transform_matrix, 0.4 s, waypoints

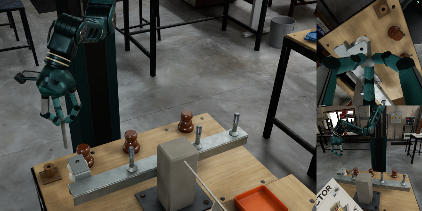R 343 -448 282, 0 0 -100, -17 99 0, 13, tips 0 -15 151, 13 7 151, -13 8 152. Base. Camera 1074 -874 878, -55 62 -56, 74 67 1
matrix: -0.986 -0.167 -0.001 0.343 -0.167 0.986 -0.004 -0.448 0.002 -0.003 -1.000 0.282; gripper: 0.013; thumb: 0.000 -0.015 0.151; index: 0.013 0.007 0.151; middle: -0.013 0.008 0.152
base: 0.000 0.000 0.000

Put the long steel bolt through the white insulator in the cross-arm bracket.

matrix: -0.985 -0.174 -0.004 0.391 -0.174 0.985 0.000 -0.441 0.004 0.001 -1.000 0.276; gripper: 0.000; thumb: 0.000 -0.001 0.144; index: -0.006 -0.003 0.140; middle: 0.006 -0.003 0.140
